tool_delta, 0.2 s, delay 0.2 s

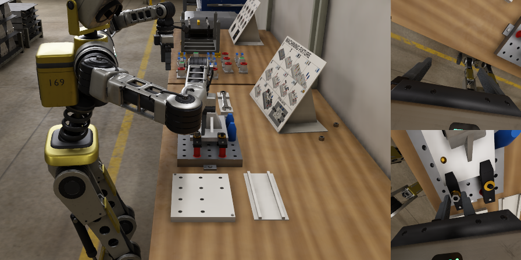R 16 593 1318, 0 100 0, 100 0 -6, 26. L -111 508 1790, 0 100 0, 21 0 -98, 110. Base. Camera 690, 1 41 91, 100 -2 0

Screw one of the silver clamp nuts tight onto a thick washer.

R500500500500500391500 L500500500 B500500500
